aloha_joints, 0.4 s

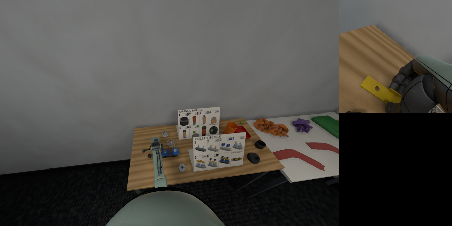R joints -7 13 71 -3 -44 5, 668 83 19, 4 1 -100, 100 6 4, 27, tips 20 34 148, 30 80 149, 8 80 149, -13 49 73. Torso joints 841. Base. Head -5 43. Camera 112 -7 976, 72 -6 -69, -8 -100 0
[-0.118, 0.220, 1.241, -0.047, -0.772, 0.081, 0.24, 0.020, 0.034, 0.148, 0.030, 0.080, 0.149, 0.008, 0.080, 0.149, -0.013, 0.049, 0.073, 0.841, 0.000, 0.000, 0.000, -0.080, 0.758]

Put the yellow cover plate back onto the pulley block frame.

[-0.119, 0.214, 1.266, -0.048, -0.790, 0.081, 0.11, 0.021, 0.048, 0.144, 0.029, 0.073, 0.147, 0.008, 0.074, 0.147, -0.013, 0.050, 0.069, 0.841, 0.000, 0.000, 0.000, -0.080, 0.759]
